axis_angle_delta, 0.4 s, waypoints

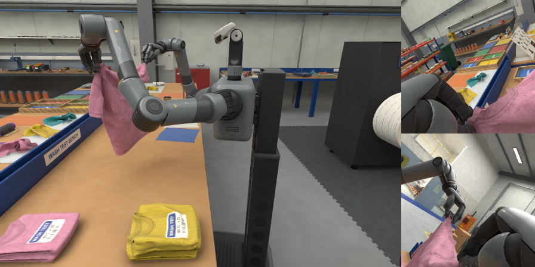R 501 -124 513, 27 58 -77, 32 70 64, 0, tips 19 47 121, 24 55 125, 6 50 122, -14 43 56. L 597 176 502, 6 -35 -93, -80 55 -25, 0, tips 16 -47 121, 24 -57 125, 6 -51 123, -13 -49 121. Base. Camera 29 1125 606, 14 -93 -35, -99 -15 1

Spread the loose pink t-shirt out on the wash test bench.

right position: 0.0 0.0 0.0; thumb: 0.2 2.2 -1.2; index: -0.1 -1.9 -0.8; middle: 0.0 -0.8 -0.5; ring: 0.0 0.0 0.0
left position: 0.0 0.0 0.0; thumb: 0.5 -2.3 -1.2; index: -0.2 2.1 -0.9; middle: 0.0 0.5 -0.3; ring: 0.0 0.0 0.0
base: 0.0 0.0 0.0
